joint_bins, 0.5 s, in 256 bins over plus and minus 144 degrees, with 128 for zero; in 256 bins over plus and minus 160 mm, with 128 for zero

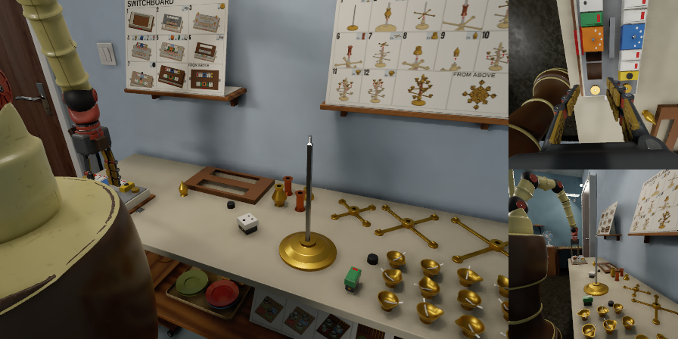R joints -29 26 44 88 1 22 128, 492 255 107, 0 1 -100, 98 -19 0, 57. Torso joints 342. Base. Camera -246 -476 593, 85 28 -45, 28 -96 -5

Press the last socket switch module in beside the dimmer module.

139 122 132 136 127 122 119 110 128 128 128 128
